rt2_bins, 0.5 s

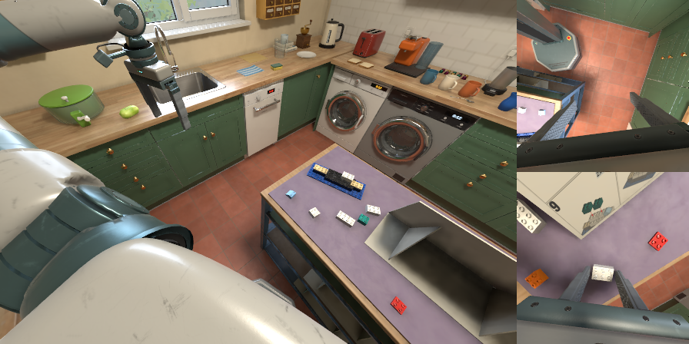R 616 -695 893, 0 0 -100, 91 42 0, 60. L 400 542 1205, 0 0 -100, 0 100 0, 128. Base. Camera 120 39 1535, 54 32 -78, 51 -86 0

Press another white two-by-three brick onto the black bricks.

0 128 128 128 128 129 128 183 128 128 128 128 128 128 0 128 128 128
